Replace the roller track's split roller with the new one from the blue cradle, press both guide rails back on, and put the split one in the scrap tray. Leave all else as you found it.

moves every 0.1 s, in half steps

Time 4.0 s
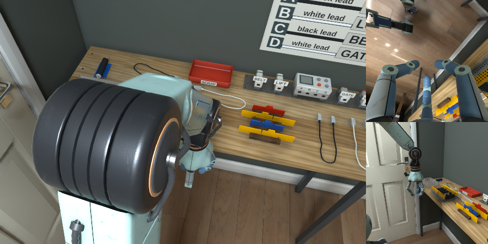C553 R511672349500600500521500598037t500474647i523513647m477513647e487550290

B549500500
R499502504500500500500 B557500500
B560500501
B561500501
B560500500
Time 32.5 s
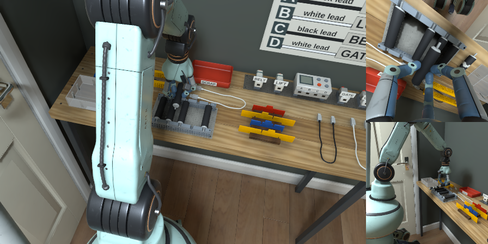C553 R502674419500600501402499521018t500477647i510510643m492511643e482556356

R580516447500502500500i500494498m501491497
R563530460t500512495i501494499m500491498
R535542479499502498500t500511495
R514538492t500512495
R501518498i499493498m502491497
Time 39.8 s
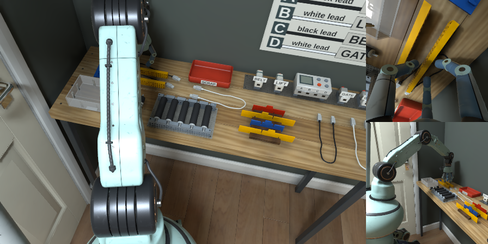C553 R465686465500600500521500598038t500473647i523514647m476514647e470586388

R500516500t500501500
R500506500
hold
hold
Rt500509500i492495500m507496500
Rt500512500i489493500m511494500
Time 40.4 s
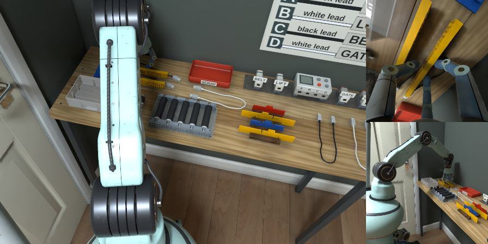C553 R464688465500600500521500598034t500475647i522513647m478513647e470587388

Rt500513500i489493500m511494500
Rt500506497i491495496m508495496
Rt500517490i478487485m520487486
Rt500527481i468480471m531481473
R500496500t500531478i468479468m532480469
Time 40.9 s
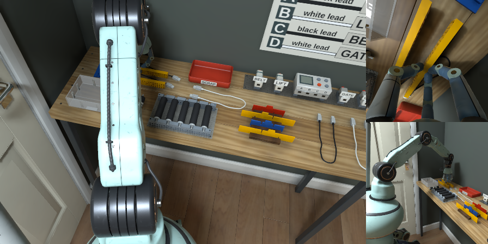C553 R465688465500600500521500598007t500485646i505507643m494507643e470587388

R500482500t500531478i472479471m528480472
R502466499i472479471m528480472
R507452494t500530479m528479471
R518444484i472479470
R542446465498502501500
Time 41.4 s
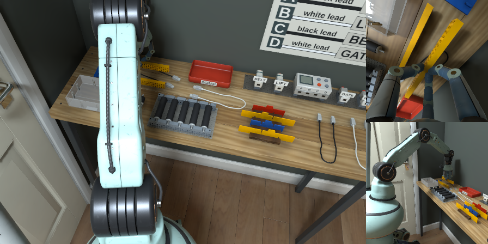C553 R466678464500600500521500598006t500486645i505508643m495508642e471581384

R562454448
R573470436500500500500
R579486430
R581496430
R583498429
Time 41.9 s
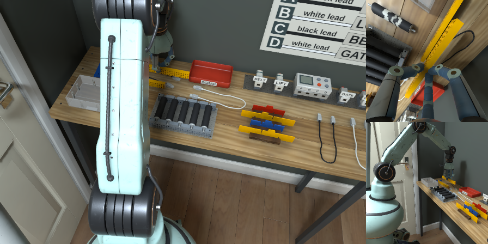C553 R486671447500600501522499598006t500486645i505508643m495508642e479567371

R581498430
R577504431
R569516438
R556530450
R534538473
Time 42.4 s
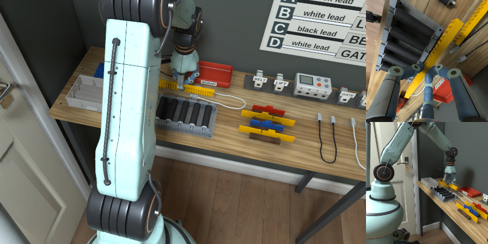C553 R506675429500600501522499598006t500486645i505508643m495508642e485561363

R512536490
R503522497
R500506500
hold
hold
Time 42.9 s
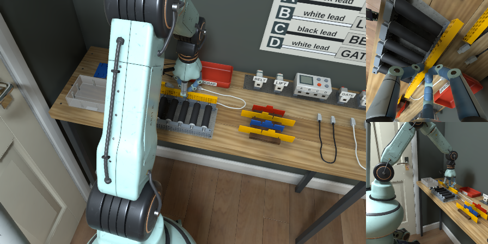C553 R508680428500600500522500598006t500486645i505508643m495508642e486562365

R500504500500498500500
R500506500
R500506500
R500506500
R500508500
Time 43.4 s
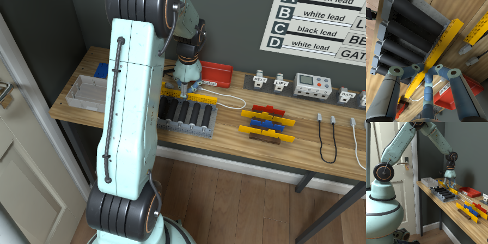C553 R508681428500600500521500598006t500486645i505508643m495508642e487563365

R500508500
R500508500
R500508500
hold
hold
R500510500
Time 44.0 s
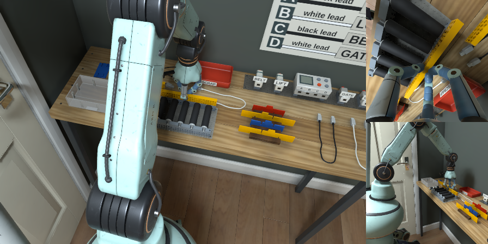C553 R508683428500600500521500598006t500486645i505508643m495508642e487563366

R500518500
R500526500
R500534500i472479471m527479472
R500536500
R500538500m527479473
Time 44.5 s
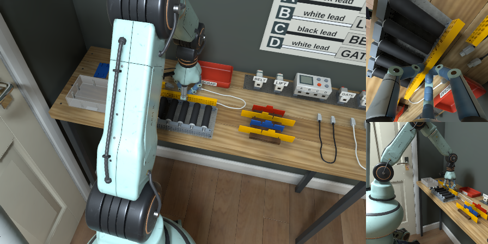C553 R508684428500600501521499598006t500486644i505508642m495508641e487564367

Rt500529481
hold
R500526500
R500516500
R500508500
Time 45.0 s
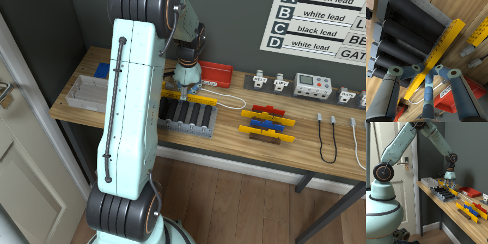C553 R508684428500600500521500598006t500487643i505508642m495508642e487564367

R500500500
R500496500
R500492500m527479472
hold
Rt500529480
hold
Ri472478470
Rt500523486i477483479m522483480
Rt500508496i491493494m508494494
Rt500499500i501500500m499500500
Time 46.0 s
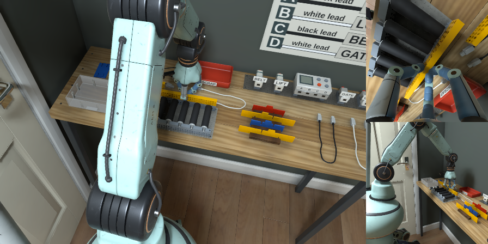C553 R508683428500600500521500598007t500486644i505509643m495508642e487564367

Rt500497500i502502500m498502500
Rt500496500i504502500m496502500
Rt500490501i511504502m490504502
Rt500490501i513504502m488503503
Rt500494501i512502502m489502503
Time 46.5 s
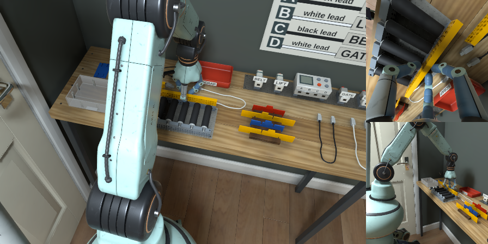C553 R508683428500600500521500598026t500476646i515513645m485512644e487563366

Ri508501502m492501502
hold
R500498500i502500501
R500484500
R497468503
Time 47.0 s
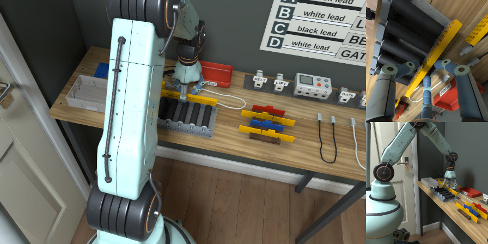C553 R508681428500600500521500598036t500474646i522513647m478513646e487563365

R486462508
R469466516
R444480529
R423494542
R412500549
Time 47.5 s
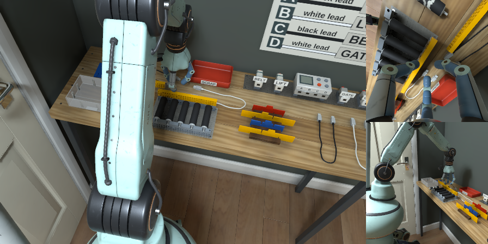C553 R496674434500600500521500598036t500474646i522513647m478513646e482562365

R409502550
R409502550
R409500550
R412500547
R421504543
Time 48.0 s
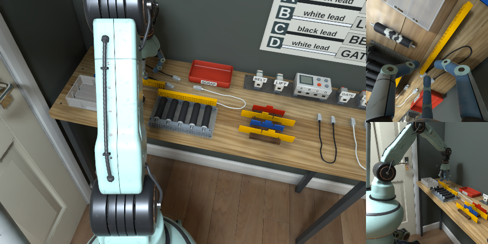C553 R471674448500600500521500598036t500474646i522513647m478513646e473568373

R440514530
R464522519
R486516508502502499500
hold
R500502500
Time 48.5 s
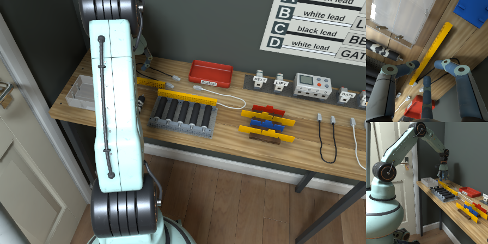C553 R462678452501600500522500598036t500474646i522513647m478513646e470573377

hold
R500500500
hold
hold
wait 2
R502522499499500502500
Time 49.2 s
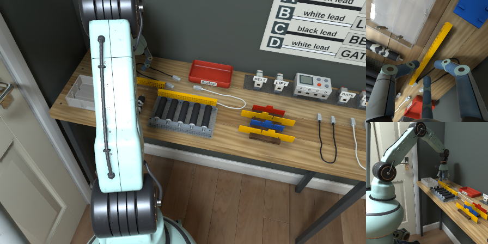C553 R462678452501600500522499598036t500474646i522513647m478513646e470573377

R502544499
R500548500
R500540500
R500522500
hold
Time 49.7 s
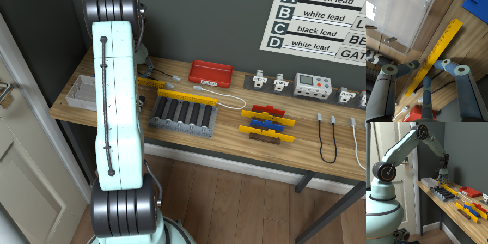C553 R463688452500600500522500598036t500474646i522513647m478513646e470577381

hold
hold
Rt500511500i490494500m509494500
hold
Rt500511500i489494500m510494500
Rt500503499i494496497m506497498
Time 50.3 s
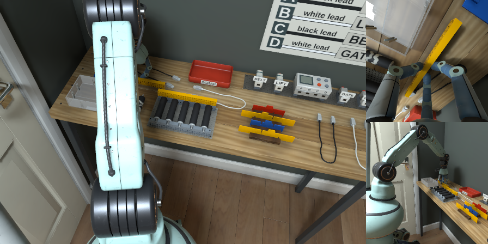C553 R463688452500600500522500598018t500483647i514509647m485509647e470577381

Rt500515491i480488486m519489487
Rt500527482i469480472m531481473
R500494500t500531478i467479468m532479469
R500480500i472479471m528480472
R503462497t500531479i471479470m528480471
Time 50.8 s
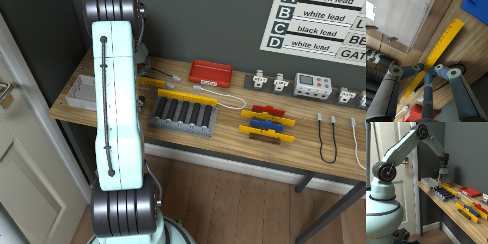C553 R463687452500600500522500598006t500485645i505508642m494507642e470576380

R506450492
R516446478
R533444457
R550454437
R559472424
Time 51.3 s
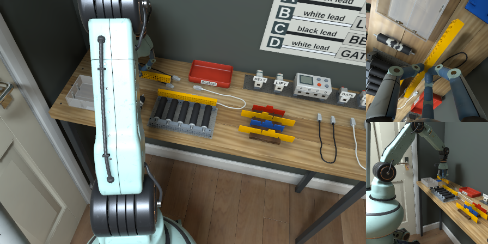C553 R470673443499600500522500598006t500486645i505508642m494508642e473565369

R561486419
R563496418
R563500416
R563500416
R563498416
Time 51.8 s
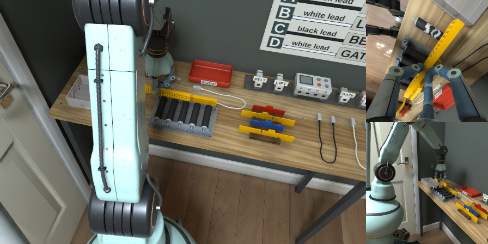C553 R487671420499600501522500598006t500486645i505508642m494508642e478554353

R563498416
R560508421
R553524432
R538534451498498499500
R518540476
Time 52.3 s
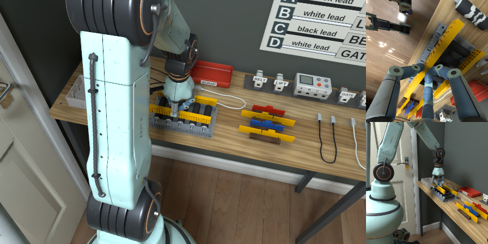C553 R501675401499600500521500598006t500486645i505508642m494508642e480551345

R506534492
R502514499
hold
hold
R501504502
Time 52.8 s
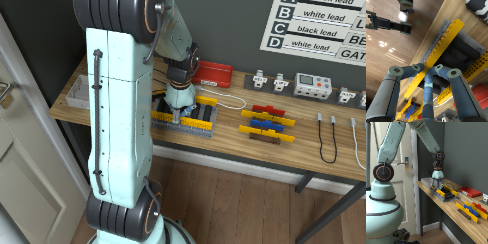C553 R502680400500600500521500598006t500486645i505508642m494508642e481552348

R499506502499498498500
R499506502
R500506500
R500508500
R500508500
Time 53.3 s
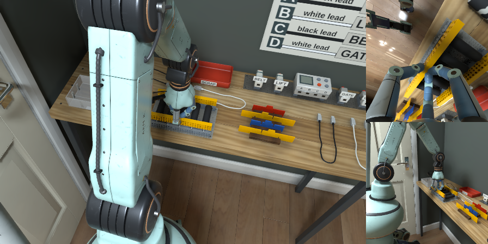C553 R502682400501600499520500598006t500486645i505508642m494508642e482553349

R500508500
R500508500
R500506500
hold
hold
R500510500
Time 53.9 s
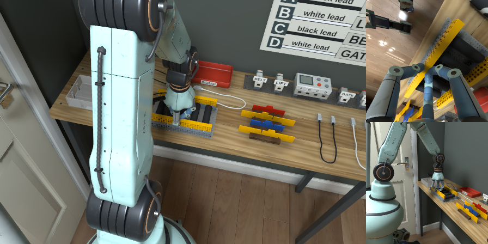C553 R502683400501600499520500598006t500486645i505508642m494508642e482553350

R500518500
R500526500t500530480m528479472
R500532500
R500534500500500500500i472478471
R500536500
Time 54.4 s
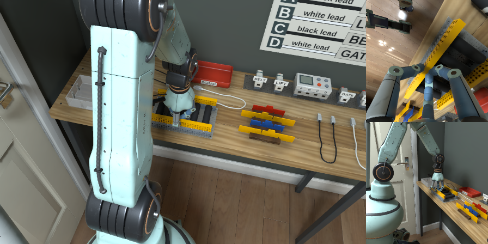C553 R502684400501600500520500598006t500487644i504508642m495508641e482554351

R500536500
R500532500
R500524500
R500514500
R500504500
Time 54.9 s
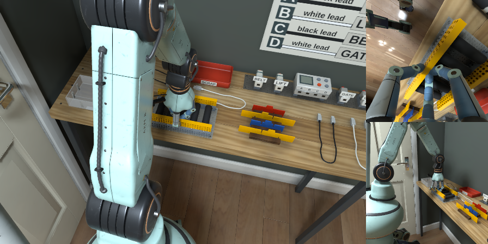C553 R502684400501600500520500598006t500487644i504508642m495508642e482554351

R500498500
R500494500
R500490500
Ri472478470
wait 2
Rt500516491i484487487m516488488
Rt500500499i499500500m501500500
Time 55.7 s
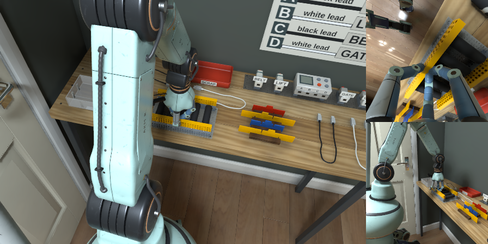C553 R502684400501600500520500598006t500486645i505508643m495508642e482553351

Rt500498500i502501500m498501500
Rt500496500i503502500m497502500
Rt500490501i511505501m490505501
Rt500484501i518506502m484506502
Rt500489501i518505502m483505503
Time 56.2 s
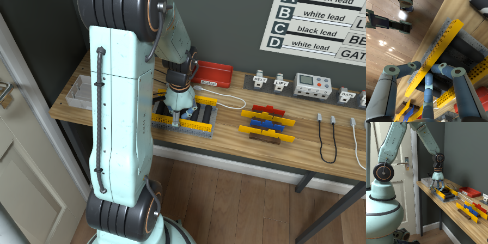C553 R502683400501600500520500598027t500475646i515513645m485513644e482553350

hold
Ri505501501
hold
R500492500i501500501
R500474500
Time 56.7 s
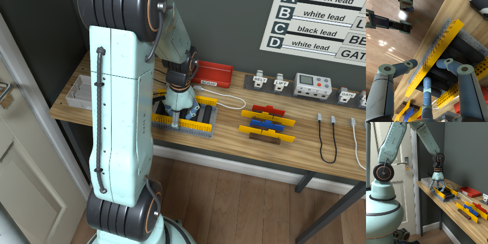C553 R502682400501600500520500598045t500469646i527516646m474516646e482553350

R497464503500508500500
R491466505500522500500
R483476511500532500500
R474486516500534500500
R468494518500536500500
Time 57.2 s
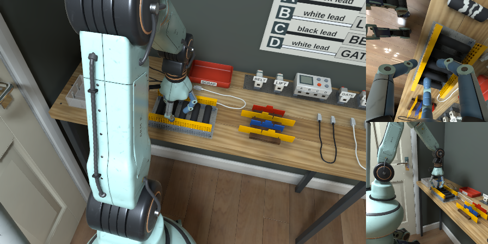C553 R499675402501600500540500592046t500469646i527516647m474516646e479551345

R466498519500538500500
R468500518500538500500
R470502517500538500500
R468502518501536502500
R468500518502536501500
